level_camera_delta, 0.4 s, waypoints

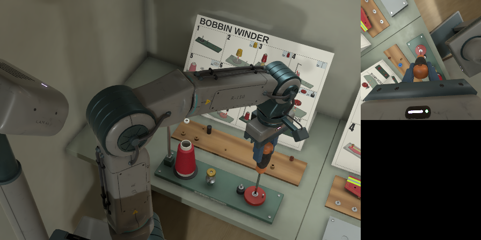R 206 843 712, 0 100 0, -78 0 -62, 31. Base. Camera 1046, 1 72 70, 100 -1 0

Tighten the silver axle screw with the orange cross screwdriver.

R500502500500603500490 B500500500
